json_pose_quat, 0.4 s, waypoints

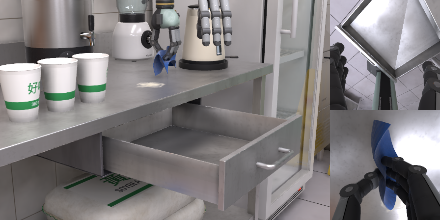R 583 -422 889, -1 1 -100, -86 50 1, 3, tips 0 -11 146, 23 3 146, 0 9 148, -23 5 147. L 558 50 995, 0 0 -100, 0 -100 0, 126, tips 0 76 145, 23 -74 147, 0 -74 147, -23 -74 147. Camera 801 1039 1090, -14 -96 -25, -99 15 0
{"right": {"position": [0.583, -0.422, 0.889], "rotation": [0.003, 0.498, -0.867, -0.006], "gripper": 0.003, "thumb": [0.000, -0.011, 0.146], "index": [0.023, 0.003, 0.146], "middle": [0.000, 0.009, 0.148], "ring": [-0.023, 0.005, 0.147]}, "left": {"position": [0.558, 0.050, 0.995], "rotation": [0.001, -1.000, 0.000, 0.001], "gripper": 0.126, "thumb": [0.000, 0.076, 0.145], "index": [0.023, -0.074, 0.147], "middle": [0.000, -0.074, 0.147], "ring": [-0.023, -0.074, 0.147]}}

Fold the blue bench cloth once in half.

{"right": {"position": [0.569, -0.387, 0.911], "rotation": [0.002, 0.402, -0.916, -0.007], "gripper": 0.000, "thumb": [0.000, 0.003, 0.140], "index": [0.023, -0.001, 0.144], "middle": [0.000, -0.001, 0.144], "ring": [-0.023, -0.001, 0.145]}, "left": {"position": [0.557, 0.050, 0.995], "rotation": [0.000, -1.000, 0.000, 0.001]}}
